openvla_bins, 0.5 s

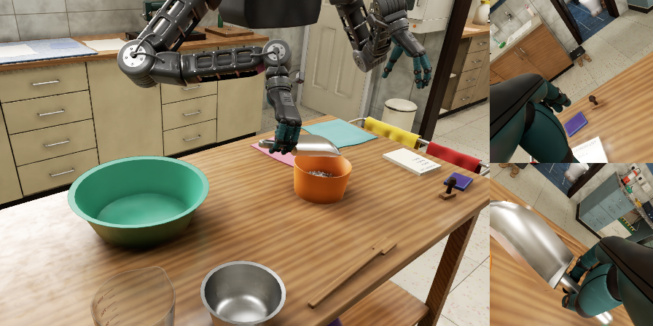R 85 -37 993, -25 89 39, 39 46 -80, 0, tips 15 44 123, 22 60 123, 6 33 82, -12 59 123. L 468 -249 1198, -5 88 47, -63 -39 67, 96, tips 15 12 123, 21 -106 124, 4 -106 125, -13 -107 122. Camera 602, 5 -88 -47

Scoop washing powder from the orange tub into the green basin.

142 120 129 130 62 99 0 128 128 128 128 128 128 128 128 128 128 128 128 128 128 128 128 128 128 255 128 128 128 128 128 128 128 128 128 128 128 128
